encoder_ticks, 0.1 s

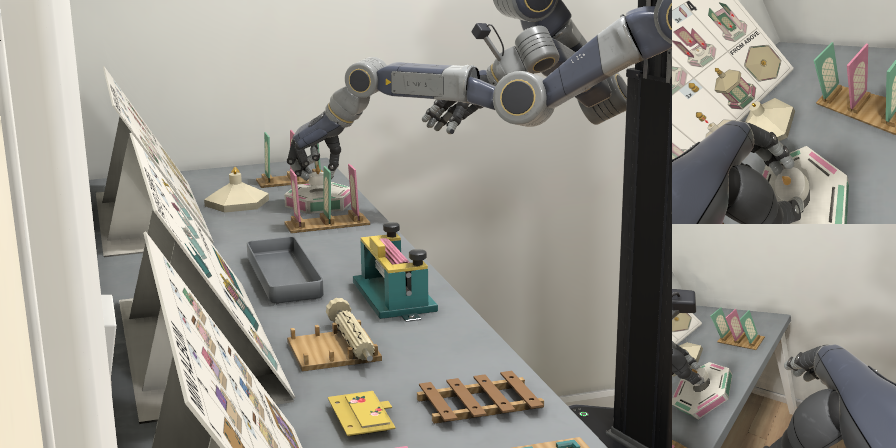R joints 9 -38 -53 143 -85 -98 125, 262 -242 149, 67 -11 -74, -21 -98 -4, 96, tips 15 -12 123, 21 106 124, 4 106 125, -13 107 122, -28 104 102. L joints -47 64 -17 28 16 -52 17, 480 -347 64, -13 -16 -98, -75 66 -1, 30, tips 15 -23 124, 23 -68 125, 6 -68 125, -10 -43 56, -22 -42 51. Torso joints 567. Base. Camera 1459 1535 630, -45 -84 -30, -87 48 -4
2147,1611,1449,3677,1080,934,3468,96,15,-12,123,21,106,124,4,106,125,-13,107,122,-28,104,102,1512,2775,1854,2368,2233,1461,2246,30,15,-23,124,23,-68,125,6,-68,125,-10,-43,56,-22,-42,51,567,0,0,2048

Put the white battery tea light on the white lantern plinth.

2147,1610,1450,3677,1081,934,3469,96,15,-12,123,21,106,124,4,106,125,-13,107,122,-28,104,102,1511,2770,1855,2361,2231,1476,2247,15,16,-37,121,22,-61,123,6,-61,123,-10,-43,56,-22,-42,51,567,0,0,2048
